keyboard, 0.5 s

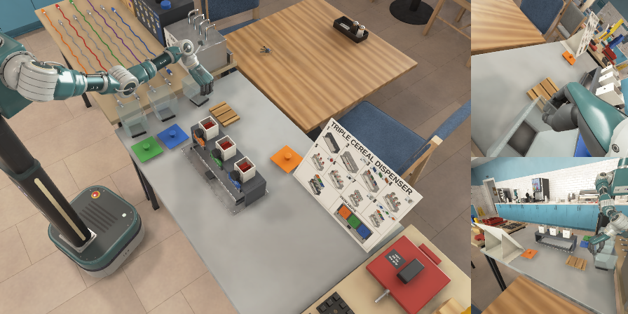R -134 1219 1247, -3 100 2, 82 4 -58, 0, tips 15 38 124, 21 54 126, 4 53 125, -13 50 121, -28 51 109. Base. Camera 1320, 0 82 58, 100 0 0

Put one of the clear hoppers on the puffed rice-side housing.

> d2 r22 s1 i9 q1 j10 x1 thumb 0 4 -2 index 0 -2 -1 middle 0 -1 0 ring 1 0 -1
